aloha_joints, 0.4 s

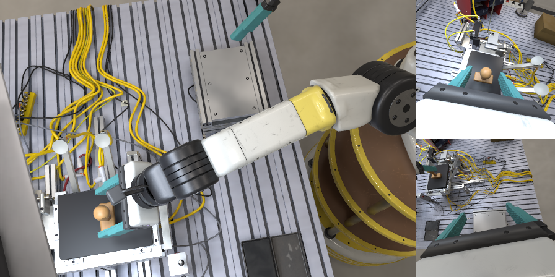R joints -44 -2 -46 101 -4 45 -12, 610 -219 345, 57 8 -82, 14 -99 0, 109. L joints -30 57 -63 55 -125 -47 158, 912 121 229, 67 0 -74, 0 -100 0, 73. Camera 734 306 1037, -5 -35 -93, -99 16 -1
[-0.527, 1.000, -1.098, 0.957, -2.188, -0.823, 2.750, 0.67, -0.763, -0.043, -0.799, 1.766, -0.078, 0.791, -0.202, 0.99]

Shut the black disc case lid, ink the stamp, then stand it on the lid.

[-0.634, 0.876, -1.123, 1.129, -2.237, -0.801, 2.701, 0.75, -0.763, -0.043, -0.799, 1.766, -0.078, 0.791, -0.202, 0.99]
